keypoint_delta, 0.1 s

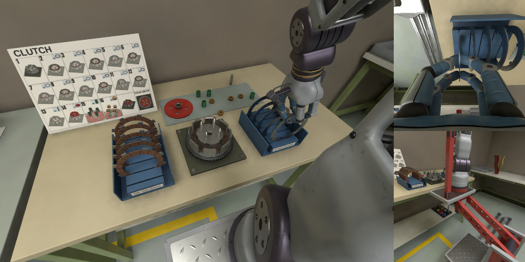R 282 354 363, 24 97 7, -32 1 95, 0, tips 18 -5 145, 18 6 146, -18 6 145, -18 -5 145. Base. Head -19 49. Camera 1373, 0 76 65, 100 0 0

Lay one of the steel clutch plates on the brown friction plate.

R491460512504498478505502478t500531477i500456462m500456462r500543463 B500500500
